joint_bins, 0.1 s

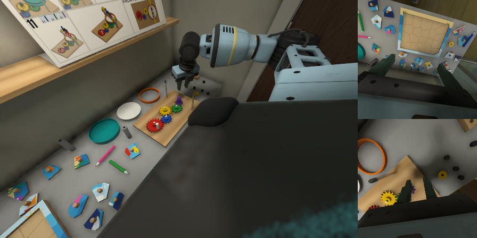R joints 96 84 -69 110 76 -79 -127, 464 -498 843, 20 -10 -98, -45 -90 0, 30. L joints 117 46 -61 105 94 -116 60, 490 249 1004, 0 0 -100, 0 100 0, 110. Torso joints 349. Base. Head -55 52. Camera 177 -61 1243, 36 -51 -78, -82 -58 0

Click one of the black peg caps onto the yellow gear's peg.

126 127 129 109 137 125 111 70 128 128 128 128 128 128 128 255 128 128 128 128 128 128
